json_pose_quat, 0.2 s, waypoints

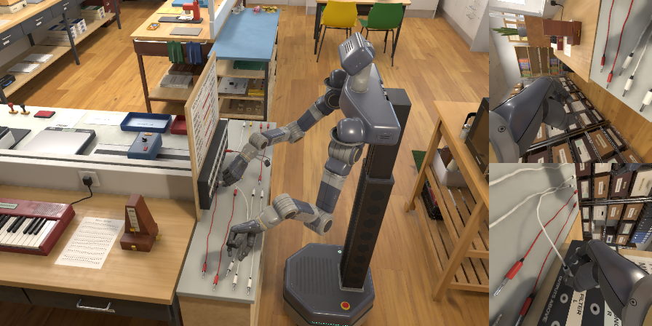R 558 92 103, 70 -3 -71, 4 100 0, 10, tips 11 30 124, 16 64 126, 7 45 63, -10 43 57, -22 41 51. L 446 563 188, 25 66 -71, -93 36 1, 13, tips 16 -27 124, 16 -66 125, 7 -43 74, -9 -40 66, -22 -39 60. Base. Camera 316 1390 1222, 9 -79 -61, -99 -11 -1
{"right": {"position": [0.558, 0.092, 0.103], "rotation": [0.379, 0.018, 0.925, -0.007], "gripper": 0.010, "thumb": [0.011, 0.030, 0.124], "index": [0.016, 0.064, 0.126], "middle": [0.007, 0.045, 0.063], "ring": [-0.010, 0.043, 0.057], "little": [-0.022, 0.041, 0.051]}, "left": {"position": [0.446, 0.563, 0.188], "rotation": [0.313, -0.522, 0.763, 0.219], "gripper": 0.013, "thumb": [0.016, -0.027, 0.124], "index": [0.016, -0.066, 0.125], "middle": [0.007, -0.043, 0.074], "ring": [-0.009, -0.040, 0.066], "little": [-0.022, -0.039, 0.060]}, "base": [0.000, 0.000, 0.000]}

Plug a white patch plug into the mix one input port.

{"right": {"position": [0.557, 0.091, 0.103], "rotation": [0.379, 0.010, 0.926, -0.004], "gripper": 0.003, "thumb": [0.015, 0.036, 0.124], "index": [0.016, 0.058, 0.125], "middle": [0.007, 0.043, 0.074], "ring": [-0.010, 0.040, 0.066], "little": [-0.021, 0.039, 0.059]}, "left": {"position": [0.446, 0.563, 0.189], "index": [0.015, -0.066, 0.125], "middle": [0.007, -0.044, 0.074], "little": [-0.021, -0.039, 0.060]}}
